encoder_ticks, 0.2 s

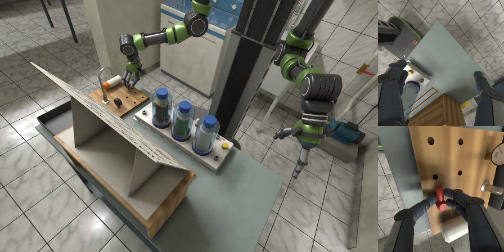R joints 41 -1 78 -12 -91 -40, 369 -452 47, 37 1 -93, 93 2 37, 13, tips 0 -16 146, 12 13 147, -12 16 147. L joints 24 -13 122 -10 -71 -164, 400 382 252, 0 0 -100, 77 64 0, 126, tips 0 75 145, 12 -73 147, -12 -73 147. Torso joints 828. Base. Camera 907 275 750, -57 -32 -76, -60 79 12
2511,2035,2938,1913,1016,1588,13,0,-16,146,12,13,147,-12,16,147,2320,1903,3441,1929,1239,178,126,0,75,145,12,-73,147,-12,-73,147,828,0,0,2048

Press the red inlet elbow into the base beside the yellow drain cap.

2511,2035,2936,1913,1017,1588,0,0,-10,144,12,8,145,-12,12,146,2319,1903,3441,1929,1239,178,126,0,74,145,12,-73,147,-12,-73,147,828,0,0,2048
